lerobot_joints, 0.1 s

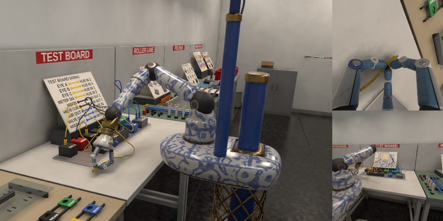R joints 29 68 61 116 -69 24 41, 444 266 25, 1 53 -85, 87 41 27, 9, tips 0 -11 132, 13 7 130, -10 7 131. Torso joints 588. Base. Camera -198 1274 597, 31 -92 -25, -94 -33 5
{"j1.pos": 28.6, "j2.pos": 68.3, "j3.pos": 61.1, "j4.pos": 116.4, "j5.pos": -68.6, "j6.pos": 24.4, "j7.pos": 40.6, "grip.pos": 6, "thumb_x.pos": 0.0, "thumb_y.pos": -10.9, "thumb_z.pos": 131.8, "index_x.pos": 13.1, "index_y.pos": 7.4, "index_z.pos": 130.2, "middle_x.pos": -9.7, "middle_y.pos": 6.6, "middle_z.pos": 131.3, "t1.pos": 588.1, "forward.pos": 0.0, "left.pos": 0.0, "turn_left.pos": 0.0}

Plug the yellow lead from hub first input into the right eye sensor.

{"j1.pos": 30.5, "j2.pos": 67.5, "j3.pos": 64.6, "j4.pos": 117.1, "j5.pos": -66.9, "j6.pos": 27.2, "j7.pos": 40.1, "grip.pos": 0, "thumb_x.pos": 0.0, "thumb_y.pos": -6.9, "thumb_z.pos": 129.8, "index_x.pos": 10.1, "index_y.pos": 5.4, "index_z.pos": 129.2, "middle_x.pos": -4.7, "middle_y.pos": 2.6, "middle_z.pos": 128.3, "t1.pos": 588.7, "forward.pos": 0.0, "left.pos": 0.0, "turn_left.pos": 0.0}
